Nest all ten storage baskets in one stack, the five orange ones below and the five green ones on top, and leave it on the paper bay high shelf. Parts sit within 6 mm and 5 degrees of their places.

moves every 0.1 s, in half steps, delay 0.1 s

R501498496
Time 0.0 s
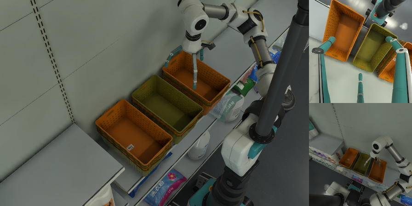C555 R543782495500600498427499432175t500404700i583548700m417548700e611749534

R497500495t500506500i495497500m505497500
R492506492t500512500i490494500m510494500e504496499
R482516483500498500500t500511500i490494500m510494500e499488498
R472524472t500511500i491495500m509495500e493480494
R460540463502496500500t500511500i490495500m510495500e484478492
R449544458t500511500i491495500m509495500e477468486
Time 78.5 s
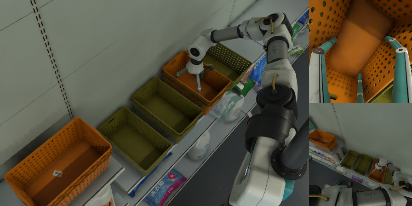C555 R556841517500600498432499427174t500408701i582545700m418545700e618712483

R505420489t500483493i506510496m495511496
R507404489t500482493i506511496
R509390488t500481493i506512496m494512496e550478484
R510386486499500498500t500480493
R504382483t500479492i506513496m494513496
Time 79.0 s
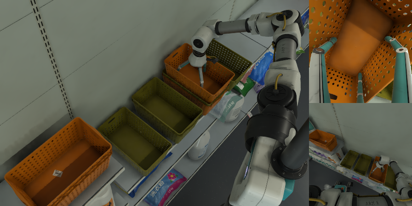C555 R557825516500600498432499427174t500408701i582545700m418545700e627706481

R497382479498498500500t500478491i507513495e537490485
R486386467498494500500t500477490i507514495m493514495
R476394455500490500500
R461404441500486500500t500476490i507515495m493515495
R452416428500484498500t500475489m493515494
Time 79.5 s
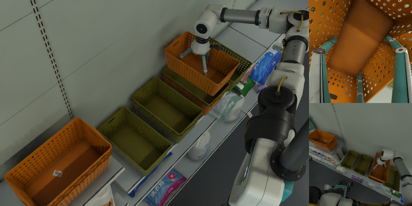C555 R556800511500600498434498425174t500408701i582545700m417545700e636703477

R446426420499482498500i508516494m493516494
R445432418499480498500
R443434417500480500500i508517494m492517494
R441434417500480500500i508517493
R439434414500480500500i508518493m492518493e454498517
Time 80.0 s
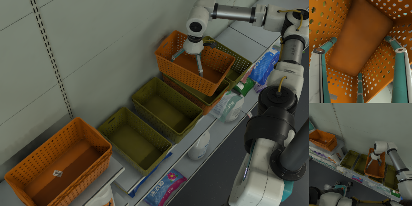C555 R544784495501600498444499417174t500408701i583546700m417546700e632703479

R438436412498480500500t500474489
R437438414498480500500i509518493m492518493e442492518
R439440414500480500500m492518493
R441438417500480500500i509519493m492519493e432490518
R439438414500480500500
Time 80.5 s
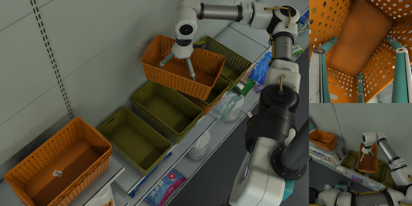C555 R530771477502600498457499410174t500409701i583546700m417546700e619703483

R439434416500480500500i509519492
R439436414500480500500i509520492m491519492e417482510
R441436415500480500500
R444436413500480500500i509520492m491520492
R444436413500480500500
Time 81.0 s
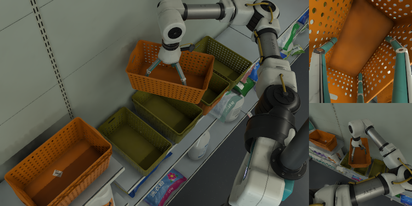C555 R517758459502600499472499404175t500409701i583547700m417547699e599700486

R441436415498480500500i510520492m491520493
R441438417500480502500i509521492
R439440416500480502500m490520492
R439444414500478500500e408468479
R439448414500474500500i510520492
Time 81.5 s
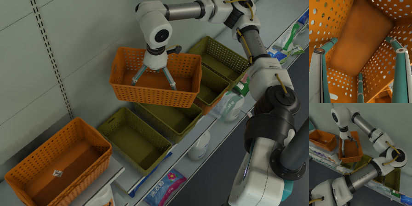C555 R503744441502600499487499401175t500410702i583548700m417548700e576694484

R434456411500470500500i510520491e409458467
R430464410500466500500e413456461
R428476411500462500500i511520491
R429484416500460502500
R431492423500458502500
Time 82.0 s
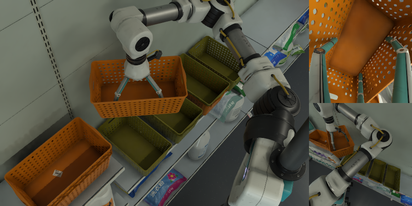C555 R488736422503600499510499401175t500410702i583548699m417548700e554685475

R434496427500458502500m490520491
R438498428500458502500
R438498426500458502500
R438498428500458502500
R437498430500458502500m489520491
